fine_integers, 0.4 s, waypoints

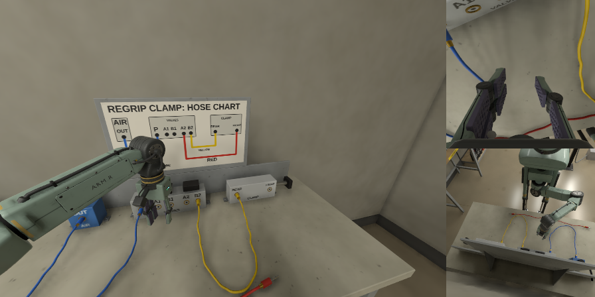R 670 92 107, 1 1 -100, -34 -94 -1, 44. Base. Camera 247 -22 500, 91 -22 -36, -24 -97 0
66975,9186,10683,-30861,5491,-100,4428,0,0,0

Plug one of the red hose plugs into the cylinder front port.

56979,-4068,10841,-28676,12868,19,4429,-1,-2,-1
